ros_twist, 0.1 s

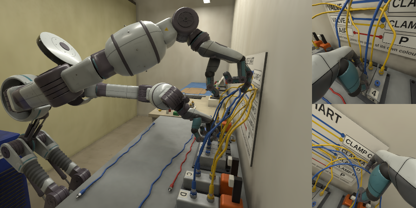R 1059 -234 341, 17 0 -98, 98 0 17, 40, tips 21 17 147, 22 100 148, 9 54 92. L 1001 -68 83, 33 -34 -88, -72 -70 0, 4, tips 25 -40 132, 27 -72 135, 9 -56 79. Base. Camera 1027 -892 433, -30 93 -22, 95 32 1

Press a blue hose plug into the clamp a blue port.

right_twist: {linear: {x: -0.020, y: -0.001, z: -0.012}, angular: {x: -0.07, y: 0.20, z: 0.02}}
right_gripper: {position: 0.041}
right_thumb: {thumb_x: 0.000, thumb_y: 0.000, thumb_z: 0.000}
right_index: {index_x: 0.000, index_y: 0.000, index_z: 0.000}
right_middle: {middle_x: 0.000, middle_y: 0.000, middle_z: 0.000}
left_twist: {linear: {x: -0.011, y: 0.009, z: 0.020}, angular: {x: 0.00, y: 0.00, z: 0.00}}
left_gripper: {position: 0.009}
left_thumb: {thumb_x: -0.011, thumb_y: -0.008, thumb_z: 0.005}
left_index: {index_x: 0.000, index_y: 0.000, index_z: 0.000}
left_middle: {middle_x: 0.000, middle_y: -0.010, middle_z: 0.010}
cmd_vel: {linear: {x: 0.000, y: 0.000}, angular: {z: 0.00}}
